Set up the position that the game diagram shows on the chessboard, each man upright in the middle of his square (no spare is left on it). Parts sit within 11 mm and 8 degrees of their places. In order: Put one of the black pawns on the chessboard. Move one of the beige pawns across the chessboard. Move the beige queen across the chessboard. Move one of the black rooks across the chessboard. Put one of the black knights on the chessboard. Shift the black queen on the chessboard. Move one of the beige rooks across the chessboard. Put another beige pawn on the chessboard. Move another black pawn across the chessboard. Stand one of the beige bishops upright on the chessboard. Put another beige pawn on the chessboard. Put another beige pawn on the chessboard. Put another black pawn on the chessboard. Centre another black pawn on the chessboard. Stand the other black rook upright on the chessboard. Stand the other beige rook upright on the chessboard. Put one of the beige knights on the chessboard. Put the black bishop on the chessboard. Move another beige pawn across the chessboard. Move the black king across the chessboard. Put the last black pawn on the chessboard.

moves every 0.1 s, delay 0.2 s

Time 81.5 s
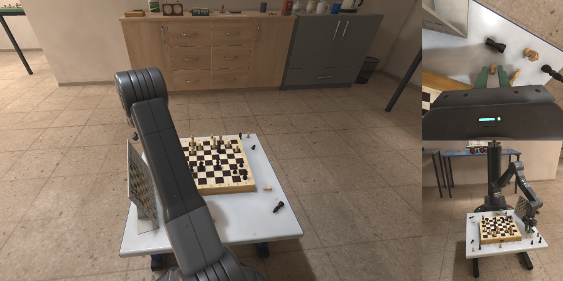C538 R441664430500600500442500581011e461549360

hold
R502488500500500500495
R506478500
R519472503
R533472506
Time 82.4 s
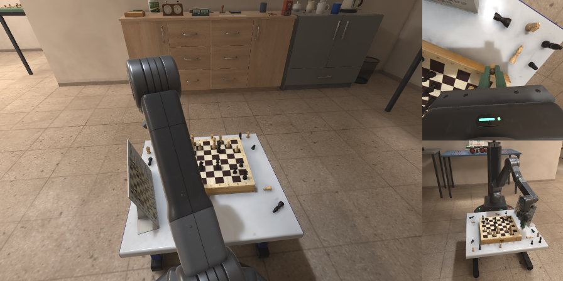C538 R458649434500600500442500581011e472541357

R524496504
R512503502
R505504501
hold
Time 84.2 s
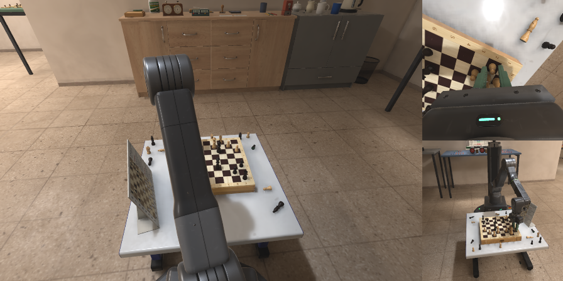C538 R469653436500600500442500581025e477542360

R490470509
R479475518
R471490527
R467507531
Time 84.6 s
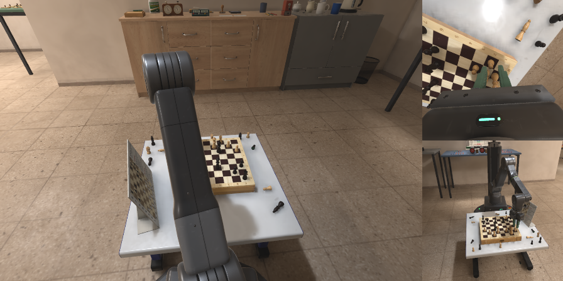C538 R466643439500600501442499581025e475541358

R465518532
R466521531
R469522528
R473521524
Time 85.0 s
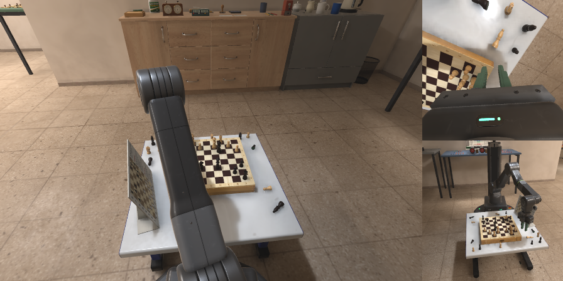C538 R452646453500600500442500581025e467557369

R482517516
R492513507
R498507503
hold
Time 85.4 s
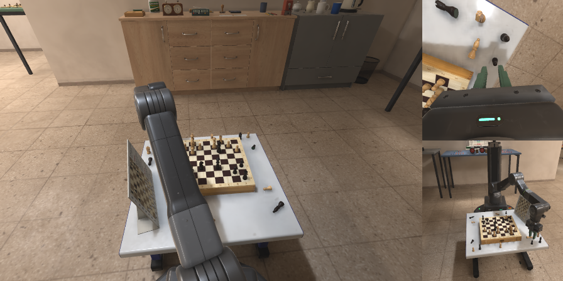C538 R442655462500600500442500581025e461571375

R501499499
hold
R501501499
R501509500
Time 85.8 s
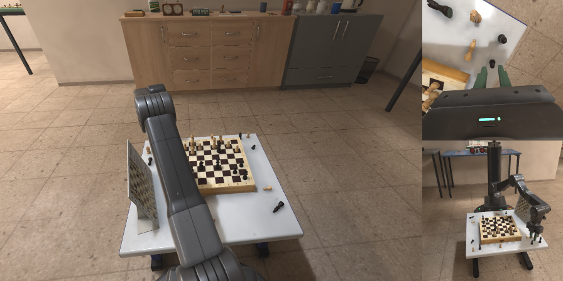C538 R441656462500600500442500581025e461571375

R501517499
R501518499
R500512499
R500506499
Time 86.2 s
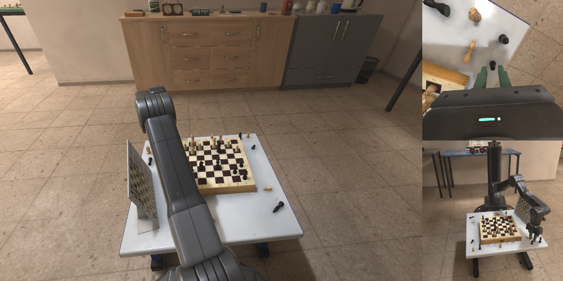C538 R442662462500600500442500581025e461573376

hold
R501499500
R501499500500501500483
hold
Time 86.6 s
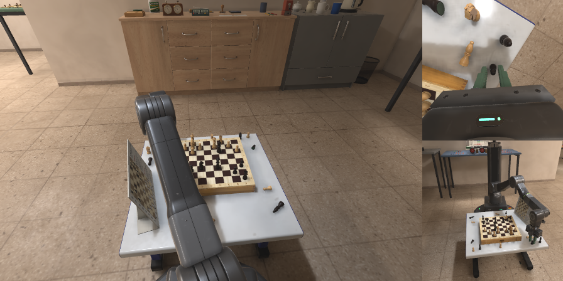C538 R441664462500600500442500581025e461574377

R500499499500500500500
hold
hold
R501499500
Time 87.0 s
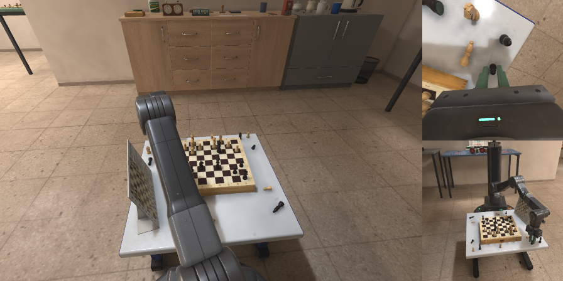C538 R441664462500600500442500582011e461574377

R501499500500500500495
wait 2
R500486500
R501471499
R503458496500499500500
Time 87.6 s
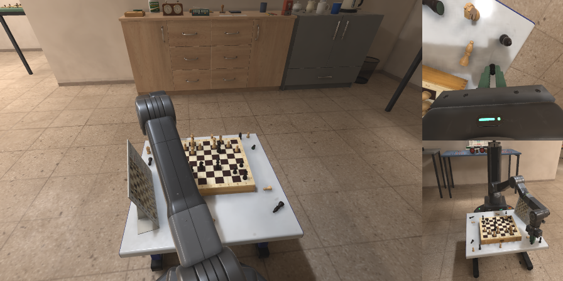C538 R442662462500600500442500582011e461574376

R507453493500498500500
R516457483500495500500
R525468473500492500500
R531482467500490500500
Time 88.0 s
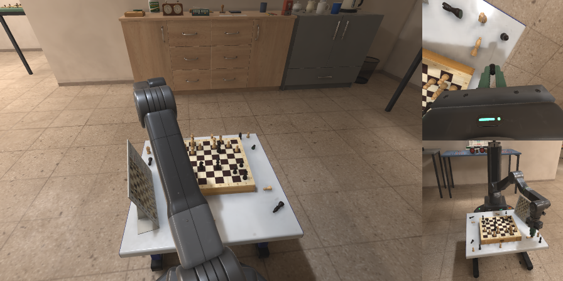C538 R445644458500600500439500579011e464561371

R534494464499489500500
R536499463499489500500
R536499462500489500500
R536500462500489500500
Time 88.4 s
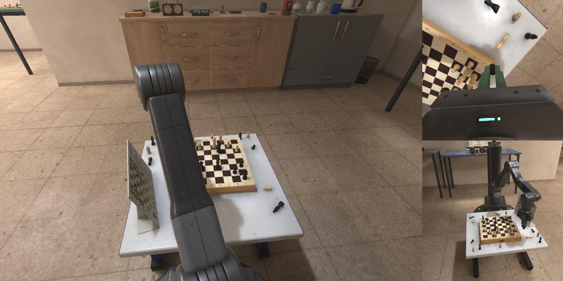C538 R459640443500600500427500568011e473543359

R536500462499489500500
R536500461499489499500
R536501462500489499500
R534503464500489500500
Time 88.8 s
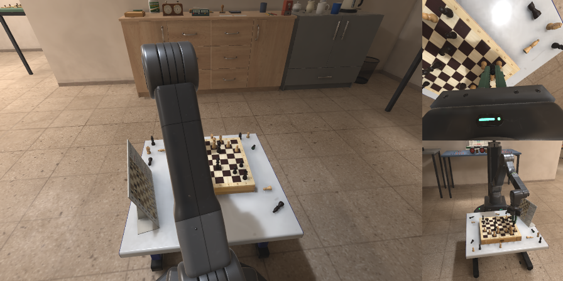C538 R475640426500600500416500555011e482532348

R530504468500490500500
R521507478500494500500
R510509488499497499500
R504507495
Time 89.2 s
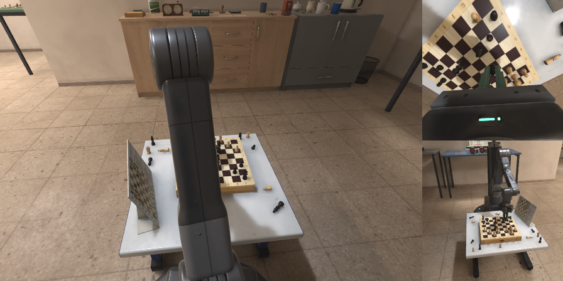C538 R488643413499600501410499543011e488526341

hold
hold
hold
R500510501
R500519501501500501500
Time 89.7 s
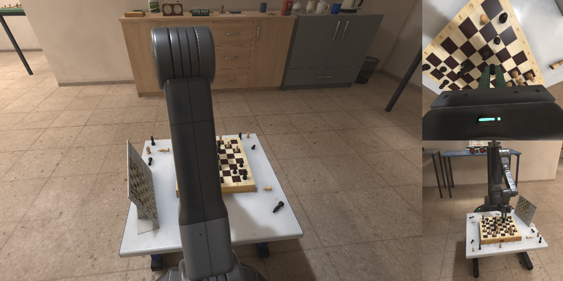C538 R489645412500600500409500542011e488526342

R500519500
R500512499500500500514
R500507500
hold
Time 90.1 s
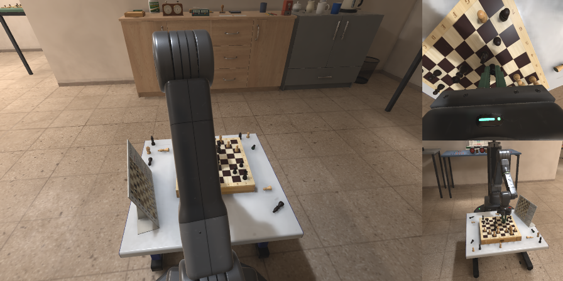C538 R489652412500600500409500542011e487529346

hold
hold
hold
hold
